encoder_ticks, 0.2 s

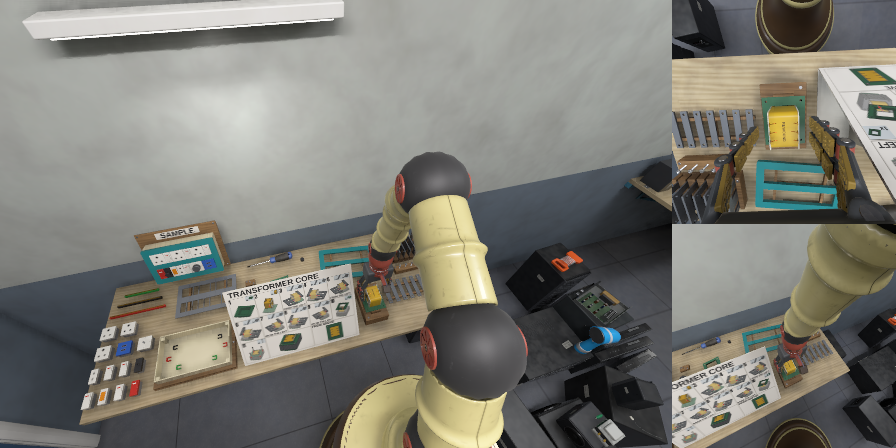R joints 9 25 39 99 0 17 -11, 508 -76 876, 0 0 -100, -3 100 0, 81. Torso joints 339. Base. Camera 56 173 1828, 64 -15 -75, -22 -97 0
2151,2328,2487,3175,2044,2243,1928,81,339,0,0,2048

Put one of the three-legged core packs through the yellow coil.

2153,2284,2469,3199,2044,2284,1925,110,339,0,0,2048
